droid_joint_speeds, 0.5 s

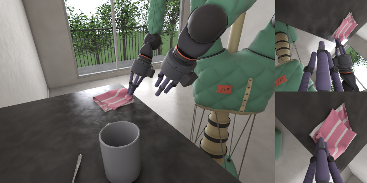R joints 43 -23 68 103 -138 17 40, 344 -457 37, 37 -33 -87, 65 -58 50, 4. L joints -34 65 7 63 21 60 45, 463 -302 120, -37 -44 -82, 40 -87 28, 30. Torso joints 325. Camera 947 -228 333, -87 -28 -41, -29 96 -3

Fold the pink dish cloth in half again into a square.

[0.00, 0.01, -0.01, 0.01, 0.01, 0.00, -0.01, 0.79, 0.00, 0.00, 0.00, 0.00, 0.00, 0.00, 0.00, 0.71, 0.000]
